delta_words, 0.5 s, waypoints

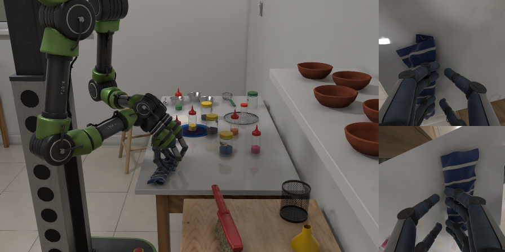R -81 692 1316, 16 99 0, -96 15 23, 9, tips 0 -13 146, 12 13 147, -12 13 147. L -58 691 1398, 16 99 0, 96 -15 -23, 8, tips 0 13 146, 12 -12 147, -12 -12 147. Base. Camera 728, 0 37 93, 100 1 0

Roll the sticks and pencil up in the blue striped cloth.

R left 15 up 7 away 1 tipaway 0 open 1t500500500i500500500m500500500 L left 17 up 7 away 7 tipaway 0 open 1t500500500i500500500m500500500 B500500500
